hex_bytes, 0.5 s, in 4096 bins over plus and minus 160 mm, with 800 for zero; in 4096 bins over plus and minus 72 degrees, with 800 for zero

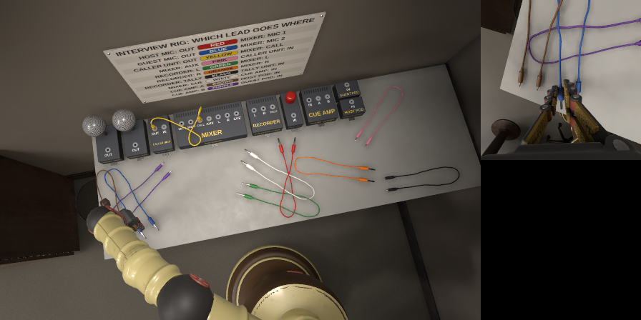R -385 1240 19, 4 100 -5, 77 0 64, 12. Base. Camera 1294, -1 98 21, 100 1 0

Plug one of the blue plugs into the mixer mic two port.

7F48B637A7518C5833FFF800800800
